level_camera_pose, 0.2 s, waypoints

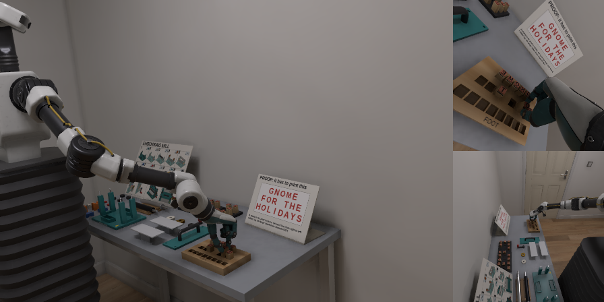R -50 539 1164, 12 98 -12, 70 0 71, 5, tips 16 32 124, 16 60 126, 7 45 63, -10 43 56, -22 42 51. Base. Camera 595, -2 20 98, 100 8 0
R487635541512598488570500571005t500500500i500500500m500500500r500500500l500500500 B500500500

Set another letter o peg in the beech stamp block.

R487636541512598488570500571000t502517494i503483494l501499500
